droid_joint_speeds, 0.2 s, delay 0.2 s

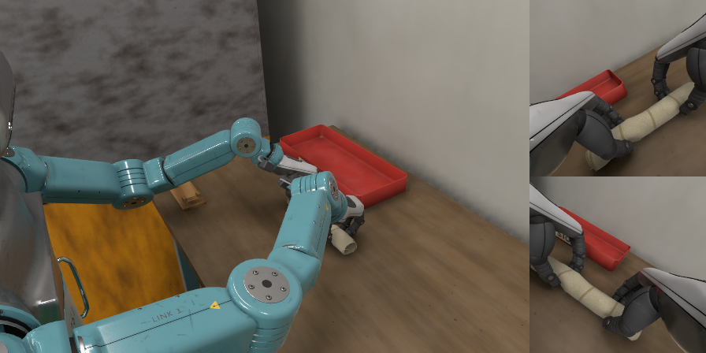R joints 84 -1 -79 50 53 -53 56, 665 68 898, -3 28 -96, 99 10 0, 25, tips 15 24 125, 21 65 125, 4 63 126. L joints 58 24 -32 77 39 -71 31, 663 181 899, 1 -29 -96, -100 -1 0, 24, tips 15 -23 125, 21 -62 126, 4 -62 126. Torso joints 268. Base. Camera 224 -611 1547, 33 78 -52, 89 -44 -9

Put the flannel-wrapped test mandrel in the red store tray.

[0.00, 0.00, 0.00, -0.01, 0.00, 0.00, 0.00, 0.90, 0.002, 0.033, -0.014, -0.002, -0.019, -0.008, -0.002, -0.008, -0.003, 0.00, 0.00, 0.00, 0.00, 0.00, 0.00, 0.00, 0.91, 0.000, 0.000, 0.000, 0.000, 0.000, 0.000, 0.000, 0.000, 0.000, 0.000, 0.000, 0.000, 0.00]
